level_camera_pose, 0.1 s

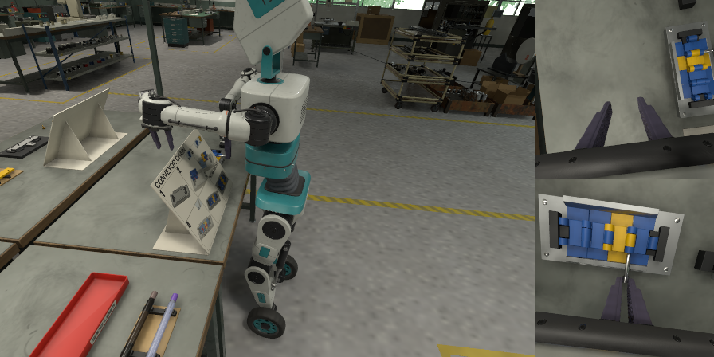R -166 698 1269, 0 100 0, 11 0 99, 11. L -448 622 1193, 2 96 26, 100 0 -9, 51. Base. Camera 736, 3 55 84, 100 -5 0
R459674567500600500511500599011 L388656548502596526600500491051 B500500500

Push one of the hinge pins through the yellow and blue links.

R456674568500600500511500599000
